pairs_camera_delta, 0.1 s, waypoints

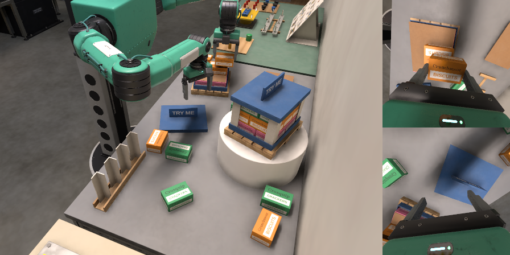R 27 -148 1180, 0 75 66, -83 36 -41, 106. L 156 -329 1306, 0 76 65, 98 13 -14, 84. Base. Camera 778, 0 -75 -66

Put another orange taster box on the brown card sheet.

R: position x=-32 y=+30 z=-34 rotation rx=-0.2 ry=-7.6 rz=-6.2 | L: position x=-20 y=+14 z=-21 rotation rx=-0.4 ry=+1.8 rz=+1.8 grip=-9 | base forward=+0 left=+0 turn_left=+0.0
